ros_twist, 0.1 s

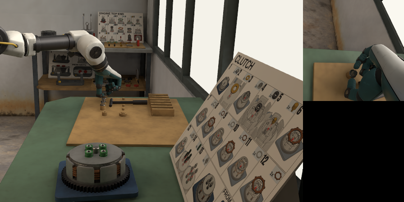R 684 -41 817, 0 0 -100, 82 57 0, 12, tips 17 28 106, 17 66 108, 6 43 74, -10 40 66, -22 39 60. Base. Camera 248 -1247 1175, 44 85 -28, 89 -45 4

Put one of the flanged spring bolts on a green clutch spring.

twist: {linear: {x: 0.000, y: 0.000, z: 0.000}, angular: {x: 0.00, y: 0.00, z: 0.00}}
gripper: {position: 0.005}
thumb: {thumb_x: 0.000, thumb_y: 0.000, thumb_z: 0.000}
index: {index_x: 0.000, index_y: 0.000, index_z: 0.000}
middle: {middle_x: 0.000, middle_y: 0.000, middle_z: 0.000}
ring: {ring_x: 0.000, ring_y: 0.000, ring_z: 0.000}
little: {little_x: 0.000, little_y: 0.000, little_z: 0.000}
cmd_vel: {linear: {x: 0.000, y: 0.000}, angular: {z: 0.00}}
